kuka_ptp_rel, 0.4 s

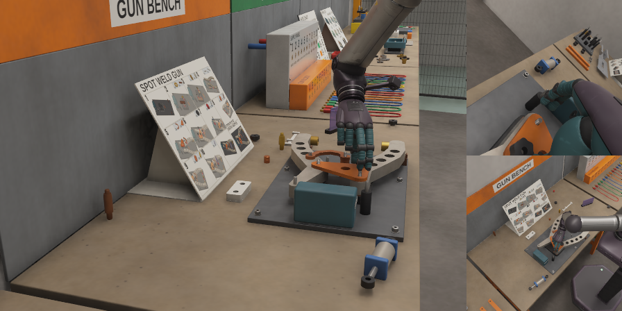R joints -51 80 -45 103 -71 -88 18, 391 229 96, -4 17 -98, -26 95 18, 69, tips 8 9 124, 24 93 126, 7 92 125, -10 40 66, -22 39 60. Torso joints 904. Base. Camera 293 1368 487, 31 -90 -32, -95 -32 -1

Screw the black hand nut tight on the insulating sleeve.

PTP_REL {A1 -4.59, A2 -0.06, A3 -4.56, A4 2.20, A5 -1.18, A6 5.24, A7 2.58}
GRIP(79.9)
SET_thumb({thumb_x 4.4, thumb_y -1.0, thumb_z 0.9})
SET_torso({t1 3.5})
SET_base({forward 0.0, left -0.3, turn_left -0.03})
